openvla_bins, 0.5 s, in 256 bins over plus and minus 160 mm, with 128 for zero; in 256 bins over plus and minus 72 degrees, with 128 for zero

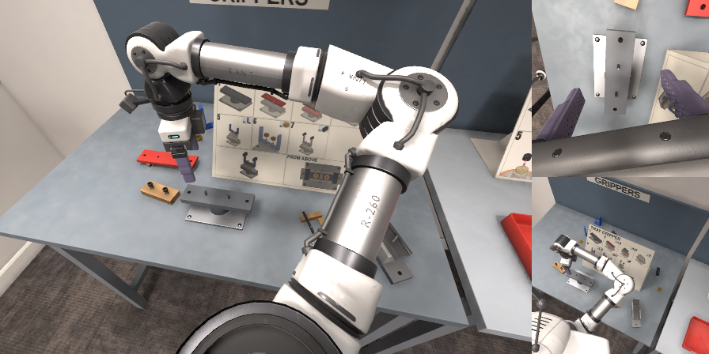R -163 -37 525, 1 68 73, -12 -73 68, 91. Base. Camera 528, 0 -68 -74

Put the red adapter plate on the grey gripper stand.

110 130 139 128 136 137 211 128 128 128
